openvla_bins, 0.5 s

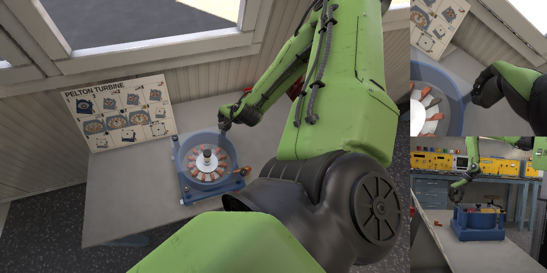R 82 -47 733, 0 53 85, -29 -81 51, 17, tips 15 29 124, 25 61 125, 7 61 125, -10 40 62. Base. Head -37 57. Camera 766, 0 -54 -84

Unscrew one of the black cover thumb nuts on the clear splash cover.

127 128 128 124 123 116 5 129 130 126 127 127 127 128 127 127 128 129 125 128 128 128 128 128
